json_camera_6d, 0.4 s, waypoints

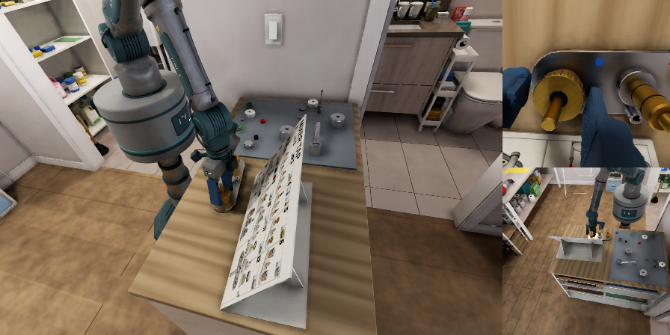R -76 63 755, 8 71 70, 42 -66 62, 54. Base. Camera 615, -8 -71 -70
{"arm": {"position": [-0.076, 0.063, 0.755], "rotation": [-0.905, -0.245, 0.348, 0.418, -0.663, 0.621], "gripper": 0.054}, "base": [0.000, 0.000, 0.000]}

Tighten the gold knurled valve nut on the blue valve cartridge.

{"arm": {"position": [-0.087, 0.062, 0.758], "rotation": [-0.997, 0.067, 0.041, -0.018, -0.705, 0.709], "gripper": 0.054}, "base": [0.000, 0.000, 0.000]}
